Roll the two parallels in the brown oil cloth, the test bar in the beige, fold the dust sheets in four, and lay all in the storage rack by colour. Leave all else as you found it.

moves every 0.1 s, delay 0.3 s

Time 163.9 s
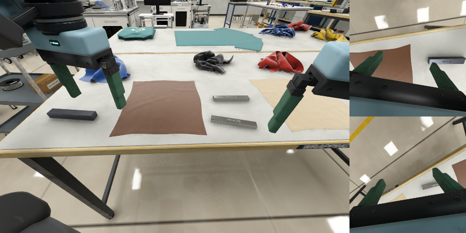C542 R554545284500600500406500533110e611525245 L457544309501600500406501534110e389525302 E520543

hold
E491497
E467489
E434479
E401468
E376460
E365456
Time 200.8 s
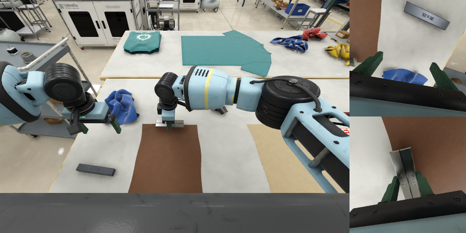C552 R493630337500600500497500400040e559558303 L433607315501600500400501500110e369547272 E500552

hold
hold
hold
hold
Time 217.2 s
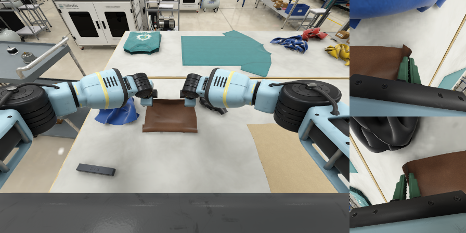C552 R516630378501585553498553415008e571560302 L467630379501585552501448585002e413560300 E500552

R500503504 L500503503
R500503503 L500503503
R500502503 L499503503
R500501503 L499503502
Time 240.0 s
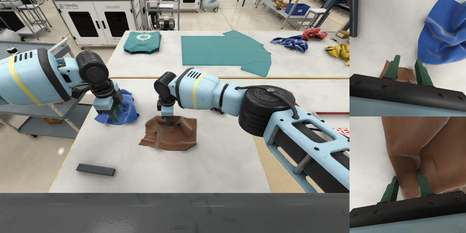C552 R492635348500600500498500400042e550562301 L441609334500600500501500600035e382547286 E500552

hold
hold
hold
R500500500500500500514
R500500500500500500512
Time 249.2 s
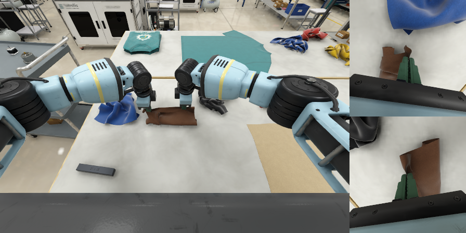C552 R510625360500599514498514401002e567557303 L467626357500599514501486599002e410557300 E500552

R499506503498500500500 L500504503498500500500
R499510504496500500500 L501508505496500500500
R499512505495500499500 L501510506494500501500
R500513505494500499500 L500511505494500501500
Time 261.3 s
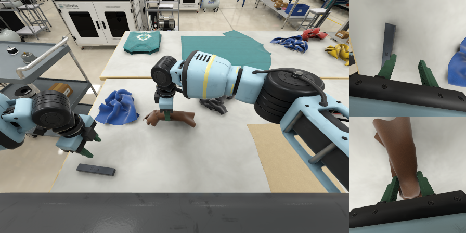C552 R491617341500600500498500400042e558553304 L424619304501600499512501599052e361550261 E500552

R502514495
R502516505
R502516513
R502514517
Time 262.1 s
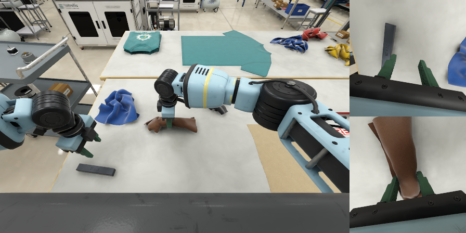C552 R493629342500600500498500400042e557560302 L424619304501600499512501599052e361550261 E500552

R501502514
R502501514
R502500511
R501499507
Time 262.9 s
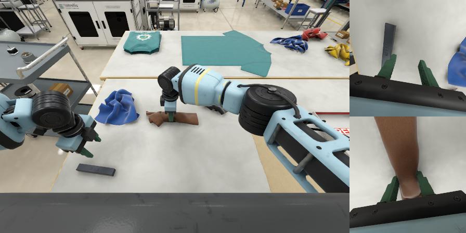C552 R494633352500600500498500400042e550562301 L424619304501600499512501599052e361550261 E500552

R500499501
R500500502
R500501502
R500500502
R500500502
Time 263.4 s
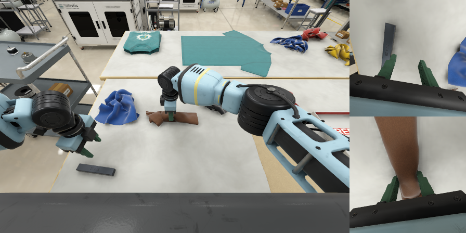C552 R495633353500600500498500400042e550562301 L424619304501600499512501599052e361550261 E500552

R500501502
R500502502
R500502502
R500498499
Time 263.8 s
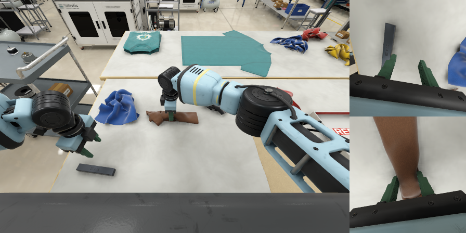C552 R495634354500600500498500400042e548562301 L424619304501600499512501599052e361550261 E500552

hold
hold
hold
hold
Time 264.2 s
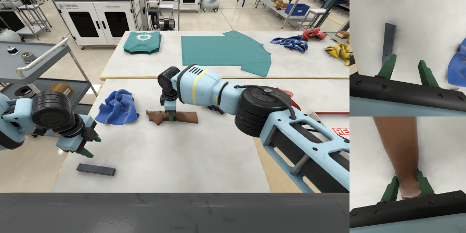C552 R495634354500600500498500400042e549562301 L424619304501600499512501599052e361550261 E500552

hold
R500500500
hold
hold
R500498500
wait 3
R500500500500500500514
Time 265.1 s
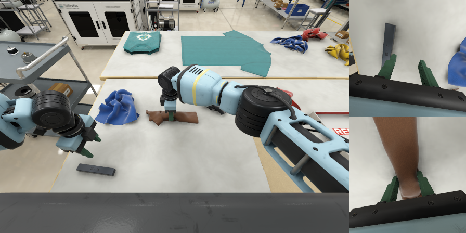C552 R495634354500600500498500400042e548562301 L424619304501600499512501599052e361550261 E500552

hold
hold
hold
hold
hold
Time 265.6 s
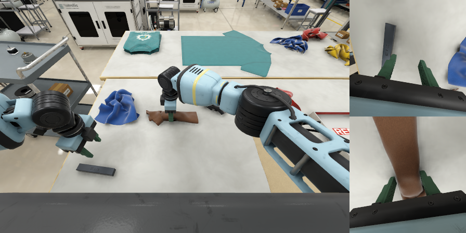C552 R495634354500600500498500400056e548562301 L424619304501600499512501599052e361550261 E500552

hold
R500492500 L500501494
R501482499 L500503487
R502472497 L500505480
R505468494 L499508477500500500503
R515470487 L500509479
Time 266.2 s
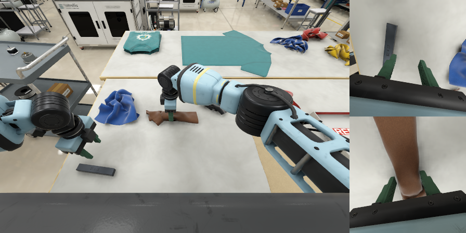C552 R495630354500600500498500400056e550561302 L424619302501600499512501599052e361550259 E500552

R527477479e546486503 L500510483500501500494
R537483473e555488499 L501511487
R540487470499500500503e556492495 L501511489500501500497
R534490471e546495493 L500509493
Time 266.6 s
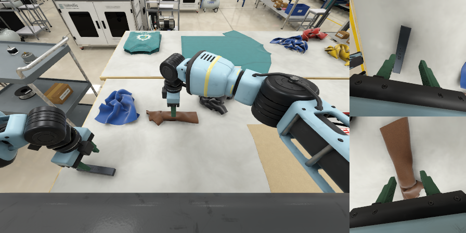C552 R501618348500600501498501400056e564554304 L424623293501600500512500599051e359551255 E500552

R526492475499500500493e535496492 L500508496
R520494479 L500507499
R518498482499500500493 L500508500
R517499483 L499507500
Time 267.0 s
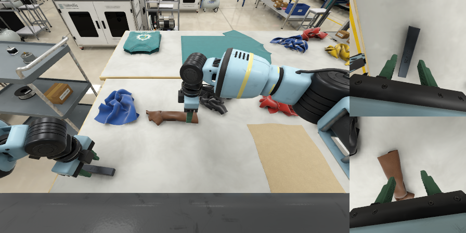C552 R515612336500600501498501400057e584551301 L424627290501600500513500599048e358553254 E500552

R517499484 L499506499
R515498485 L499506499
R513498486500500500495 L499506500
R512499487 L499505500
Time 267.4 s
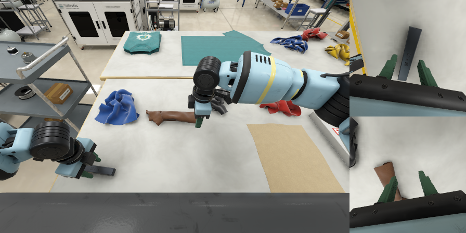C552 R523612329500600500498500400050e593551297 L424630289501600500513500599048e358554254 E500552

R511499488 L500505500
R509499490 L500504499
R507499491499500500496 L500504499
R506499493 L500503499
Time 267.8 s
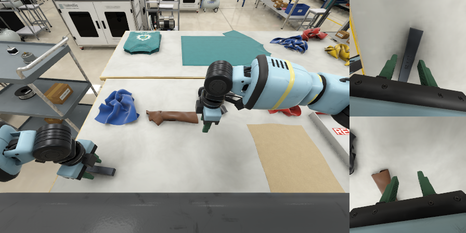C552 R528611323499600501498501400045e600551294 L424633289501600500513500599048e359555254 E500552

R504500495 L500502500
L500501500
hold
R500500500
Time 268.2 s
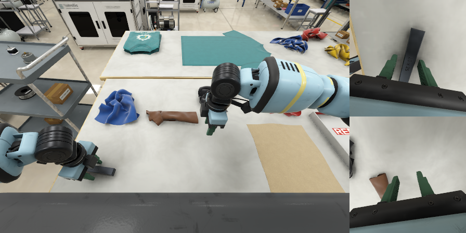C552 R531611320499600500498500400041e603551292 L423634289501600499513500599048e359555254 E500552

R500500500500500500503
L500501500
R501500499500500500496
hold
hold
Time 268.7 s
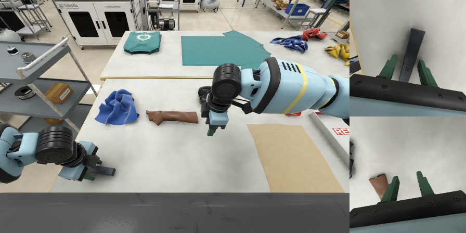C552 R531611320499600500498500400044e603551292 L423634289501600500513500599048e359555254 E500552

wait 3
L501500500500500500460
L501500500500500500460
L500500500500500500460
L500500500500500500465
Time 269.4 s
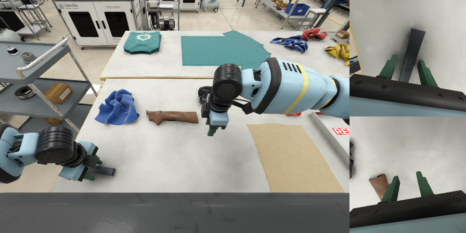C552 R531611319499600500498500400040e603551292 L424635289501600500513500599048e359555254 E500552

hold
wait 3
R502500500 L500495501
R504500500 L501489502
R507500500 L505481505
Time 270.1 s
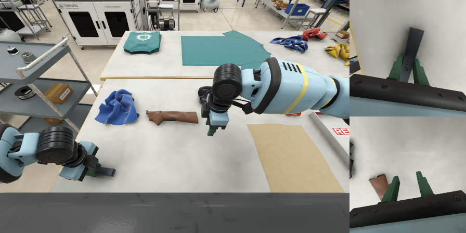C552 R531611319499600500498500400040e603551292 L424635289501600500513500599024e359555254 E500552

R509500500 L508474507
R511500500e508496495 L511475510500499501500
R512500501 L514480512500498501500
R512501502 L519482515500497500500
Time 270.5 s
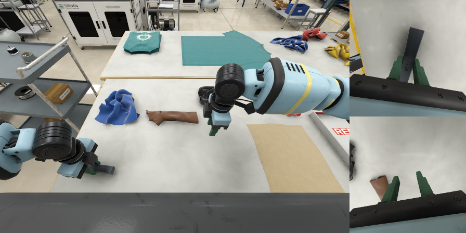C552 R534611319499600500498500400040e606551291 L426628291501600500513500599024e359554255 E500552

R512501502 L524483517500496500500e516495529
R512500502 L530484522500496500500e521495535
R512499502 L534485525500497500500e527498538
R512499503 L539488528500497500500e532499539
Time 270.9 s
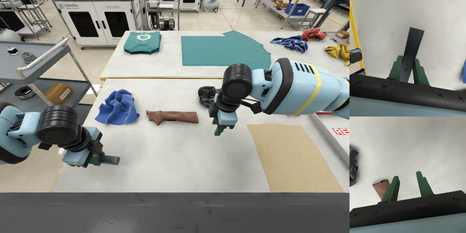C552 R539611320499600500498500400040e609550288 L434620297500600499509501600024e364552265 E500552

R512498503 L540491529500496500500e535499538
R510499503 L533493525e530500529
R507500502 L524496517501498500500e522501519
L512496509e511499509
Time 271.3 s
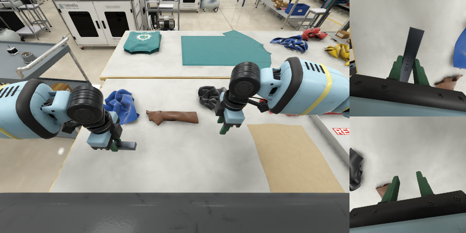C552 R544610321499600500498500400040e613550286 L450615308500600499503501600024e378551282 E500552

Le503499502
hold
hold
hold
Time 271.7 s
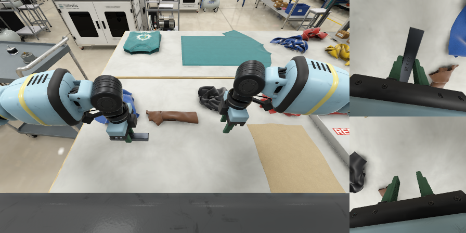C552 R546610322499600500498500400040e614549285 L456614313500600500501500600024e384552287 E500552

B500498500
B500496500
B500493500
B500490500
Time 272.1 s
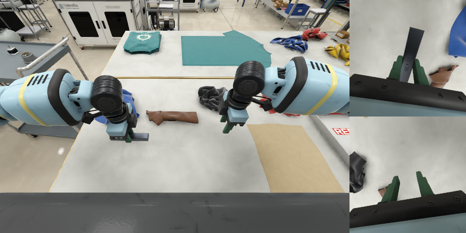C552 R546610322500600500498500400040e614549285 L456615313500600500501500600024e384552287 E500552

B500487500
B500484500
B500482500
B500479499
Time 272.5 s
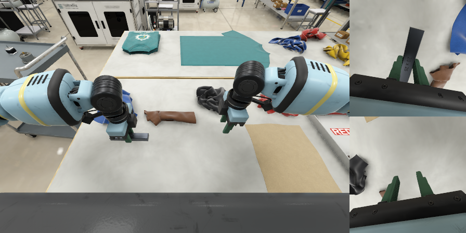C552 R546610322500600500498500400040e614549285 L456615313500600500502500600024e384552287 E500552

B500477499
B500474500
B500472500
B500470500
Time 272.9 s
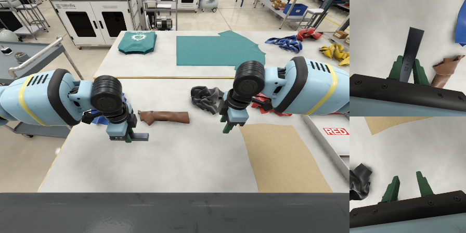C552 R546610322500600500498500400040e614549285 L456615313500600500502500600024e384552287 E500552

B500468499
B500467499
B499465499
B499464500
